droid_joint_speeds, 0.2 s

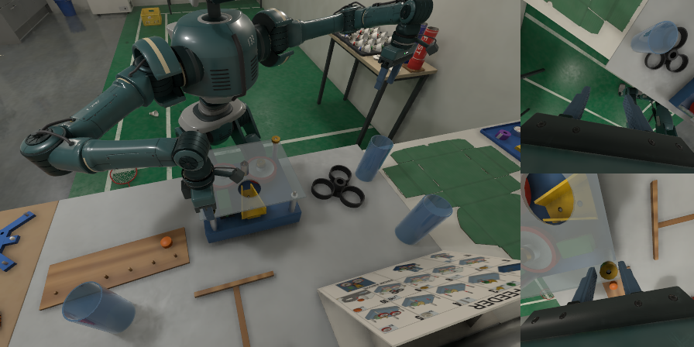R joints 76 68 -73 118 -93 95 165, 391 -295 166, 0 0 -100, 90 -43 0, 40. L joints 105 73 -84 98 97 -109 22, 416 412 292, 0 0 -100, -7 -100 0, 60. Torso joints 356. Base. Camera 730 -407 693, -50 42 -76, 64 77 1

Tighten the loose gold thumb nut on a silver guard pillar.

[0.01, -0.03, 0.00, -0.03, 0.01, 0.03, 0.03, 0.62, 0.00, 0.00, 0.00, 0.00, 0.00, 0.00, 0.00, 0.46, 0.000, 0.000, 0.000, 0.00]
